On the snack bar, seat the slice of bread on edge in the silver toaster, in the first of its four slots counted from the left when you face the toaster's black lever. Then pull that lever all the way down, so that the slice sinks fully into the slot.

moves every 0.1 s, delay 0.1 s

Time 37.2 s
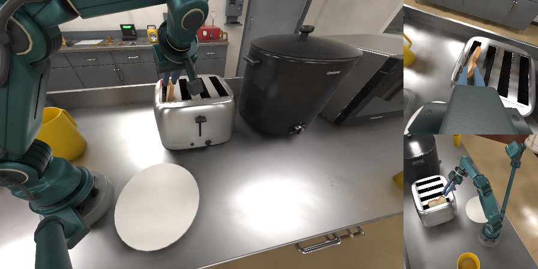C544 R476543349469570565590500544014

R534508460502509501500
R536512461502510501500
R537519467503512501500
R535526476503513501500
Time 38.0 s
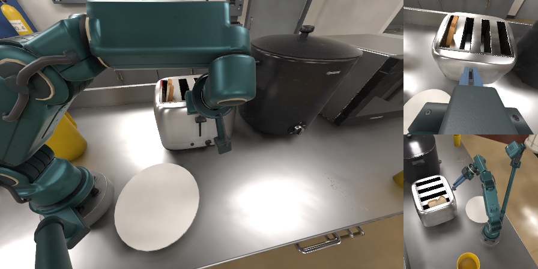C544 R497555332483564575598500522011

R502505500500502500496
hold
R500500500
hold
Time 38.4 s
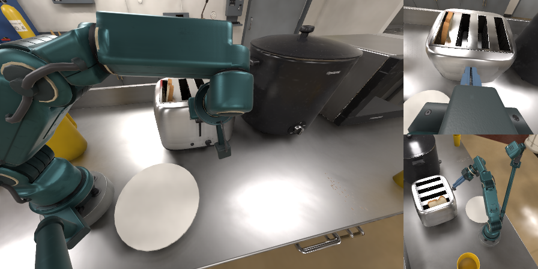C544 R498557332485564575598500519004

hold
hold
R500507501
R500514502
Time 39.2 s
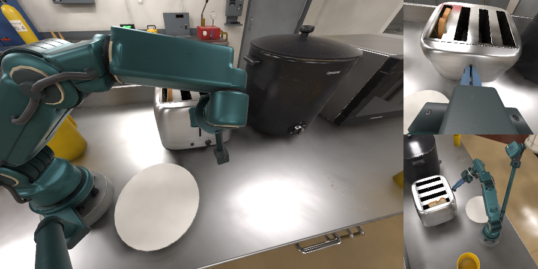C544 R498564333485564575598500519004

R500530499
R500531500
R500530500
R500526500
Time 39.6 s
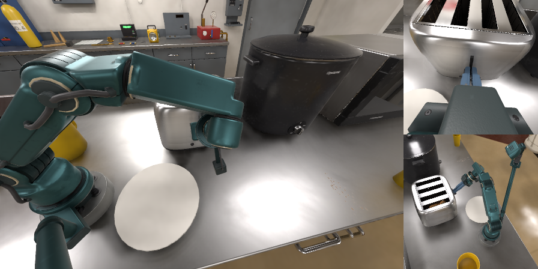C544 R498573333485564575598500519004

R500518500
R500509500
hold
hold
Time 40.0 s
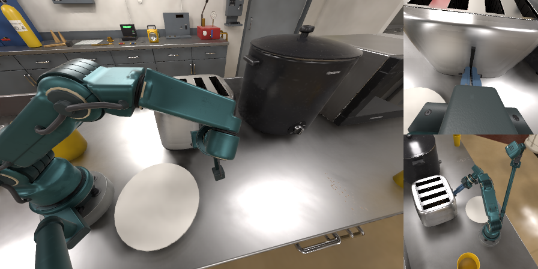C544 R498579333485564575598500519004

hold
hold
R501495492499500500506
R503488485499500500521
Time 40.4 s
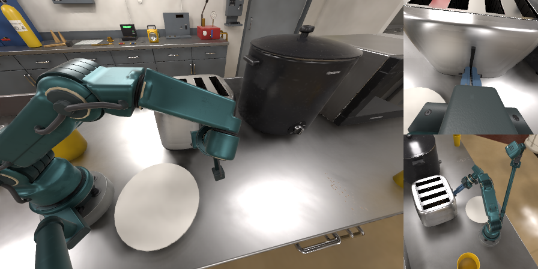C544 R498579333485564575598500519004

R504480481
R504475482500500500525
R503470484
R502466486500500500530
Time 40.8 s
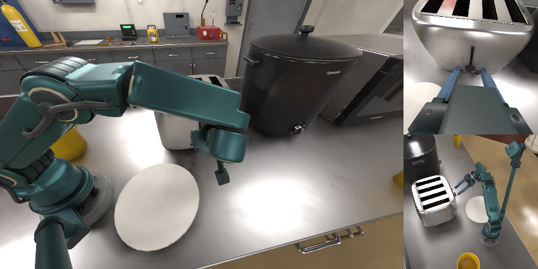C544 R499572327485564575598500519050

R502462486
R502462487
R502472490
hold
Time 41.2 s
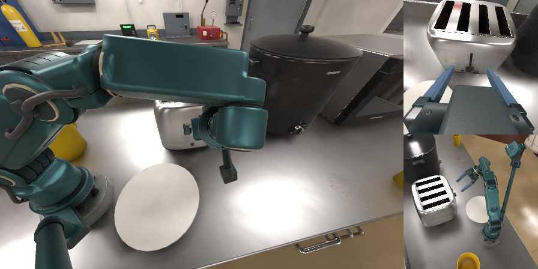C544 R500560322486565575598500519080

R500495499
hold
hold
hold
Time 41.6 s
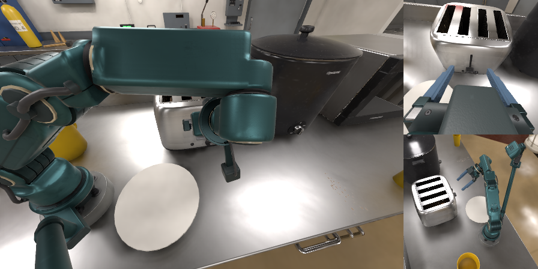C544 R500558322485565575598500519080

hold
hold
hold
hold
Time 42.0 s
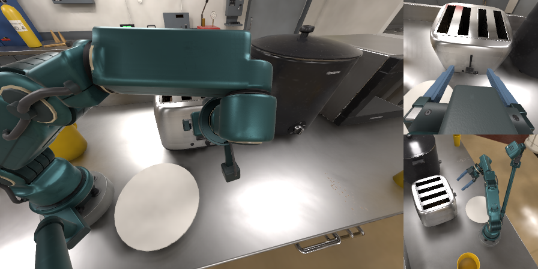C544 R500558322485564575598500519080

hold
hold
hold
hold
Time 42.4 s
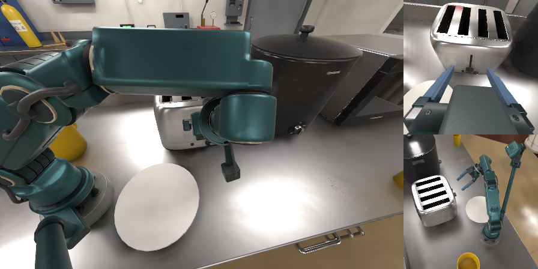C544 R500558322485564575598500519080

hold
hold
hold
hold
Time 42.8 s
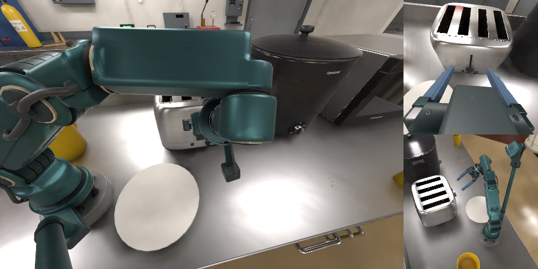C544 R500558322485564575598500519080

done
